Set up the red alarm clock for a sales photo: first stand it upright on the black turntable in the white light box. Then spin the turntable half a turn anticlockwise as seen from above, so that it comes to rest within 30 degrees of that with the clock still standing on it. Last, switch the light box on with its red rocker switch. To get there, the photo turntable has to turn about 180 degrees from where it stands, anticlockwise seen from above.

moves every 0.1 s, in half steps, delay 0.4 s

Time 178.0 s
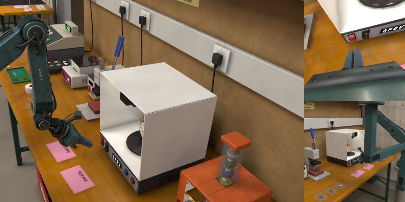C529 R455691502563567539552500415006

R484438491495500507500
R489444494495500507500
R491454496497500505500
R495466497498500502500
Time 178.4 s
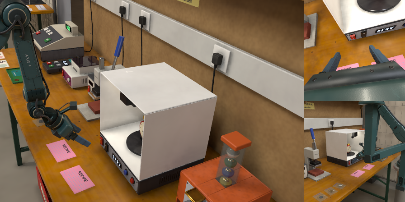C529 R449679498559572536552500415097

R498478498498500502500
R500490500
hold
hold
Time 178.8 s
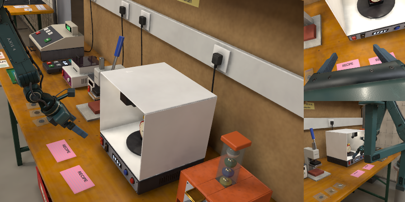C529 R446667497556576534552500415110

hold
hold
hold
hold
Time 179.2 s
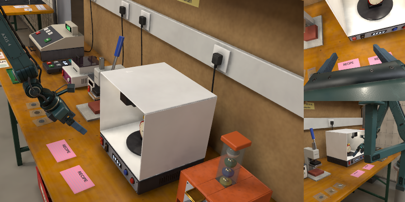C529 R446664496555577534552500415110

hold
hold
hold
hold
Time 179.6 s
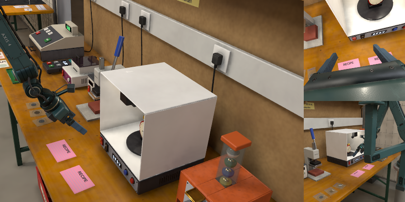C529 R446664496555577534552500415110

hold
hold
hold
hold
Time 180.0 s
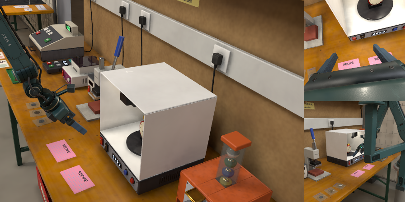C529 R446664496555577534552500415110

done
